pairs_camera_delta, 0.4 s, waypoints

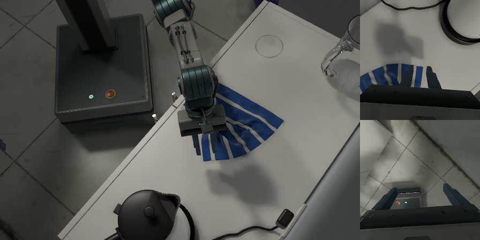R -599 88 1224, 9 41 91, -99 13 4, 110. L 67 73 1030, 15 75 64, -99 15 4, 30. Camera 1839, -9 -41 -91

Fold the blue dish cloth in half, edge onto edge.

R: position x=+0 y=+0 z=+0 rotation rx=-0.1 ry=+0.1 rz=+0.0 | L: position x=+0 y=+4 z=+39 rotation rx=+0.3 ry=+1.7 rz=+2.6
